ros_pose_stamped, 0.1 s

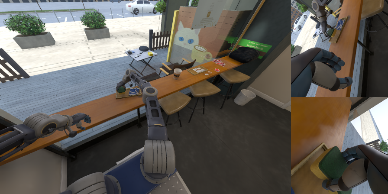R 887 -173 59, 10 1 -99, 26 96 4, 50, tips 13 6 104, 17 69 105, 3 68 105, -11 65 103. L 540 132 197, 0 0 -100, -75 67 0, 28, tips 12 -19 104, 18 -60 105, 3 -59 105, -10 -60 102. Head -28 46. Camera 134 -38 712, 61 -33 -72, -48 -88 0
right_pose: {position: {x: 0.8869, y: -0.1725, z: 0.0592}, orientation: {x: 0.133, y: 0.990, z: 0.012, w: 0.051}}
right_gripper: {position: 0.0504}
right_thumb: {thumb_x: 0.0134, thumb_y: 0.0057, thumb_z: 0.1044}
right_index: {index_x: 0.0174, index_y: 0.0691, index_z: 0.1052}
right_middle: {middle_x: 0.0035, middle_y: 0.0683, middle_z: 0.1050}
right_ring: {ring_x: -0.0106, ring_y: 0.0654, ring_z: 0.1028}
left_pose: {position: {x: 0.5402, y: 0.1320, z: 0.1966}, orientation: {x: 0.408, y: -0.913, z: 0.000, w: 0.001}}
left_gripper: {position: 0.0277}
left_thumb: {thumb_x: 0.0124, thumb_y: -0.0193, thumb_z: 0.1043}
left_index: {index_x: 0.0179, index_y: -0.0599, index_z: 0.1052}
left_middle: {middle_x: 0.0032, middle_y: -0.0593, middle_z: 0.1053}
left_ring: {ring_x: -0.0105, ring_y: -0.0604, ring_z: 0.1023}
head: {pan: -0.497, tilt: 0.797}

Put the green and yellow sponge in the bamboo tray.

right_pose: {position: {x: 0.8862, y: -0.1737, z: 0.0521}, orientation: {x: 0.124, y: 0.991, z: 0.012, w: 0.051}}
right_gripper: {position: 0.0353}
right_thumb: {thumb_x: 0.0126, thumb_y: 0.0108, thumb_z: 0.1045}
right_index: {index_x: 0.0175, index_y: 0.0667, index_z: 0.1050}
right_middle: {middle_x: 0.0035, middle_y: 0.0671, middle_z: 0.1049}
right_ring: {ring_x: -0.0104, ring_y: 0.0634, ring_z: 0.1021}
left_pose: {position: {x: 0.5403, y: 0.1318, z: 0.1966}, orientation: {x: 0.408, y: -0.913, z: 0.000, w: 0.001}}
left_gripper: {position: 0.0280}
left_thumb: {thumb_x: 0.0123, thumb_y: -0.0193, thumb_z: 0.1044}
left_middle: {middle_x: 0.0032, middle_y: -0.0601, middle_z: 0.1056}
